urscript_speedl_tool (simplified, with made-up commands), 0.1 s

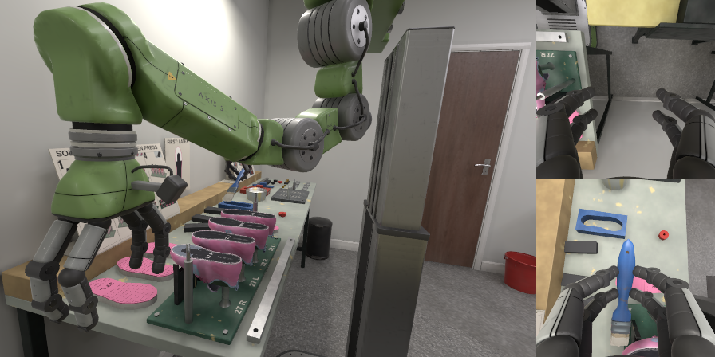R -112 188 1047, 14 88 45, 98 -7 -18, 17, tips 19 -16 146, 18 17 146, -18 12 146, -18 -18 146. L -171 184 263, 0 100 0, -24 0 -97, 84, tips 18 50 146, 18 -50 146, -18 -51 146, -18 50 146. Base. Camera 1219, 1 18 98, 100 -5 0

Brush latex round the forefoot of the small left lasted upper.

right: speedl(in_tool([0.240, -0.029, 0.152, -0.11, 0.00, 0.29]), a=5)
right: rq_move(251)
right: set_thumb([0.000, 0.000, 0.000])
right: set_index([0.000, 0.000, 0.000])
right: set_middle([0.000, 0.000, 0.000])
right: set_ring([0.000, 0.000, 0.000])
left: speedl(in_tool([-0.006, 0.002, 0.003, 0.00, 0.00, 0.00]), a=5)
left: rq_move(85)
left: set_thumb([0.000, 0.000, 0.000])
left: set_index([0.000, 0.000, 0.000])
left: set_middle([0.000, 0.000, 0.000])
left: set_ring([0.000, 0.000, 0.000])
set_base([0.000, 0.000, 0.00])
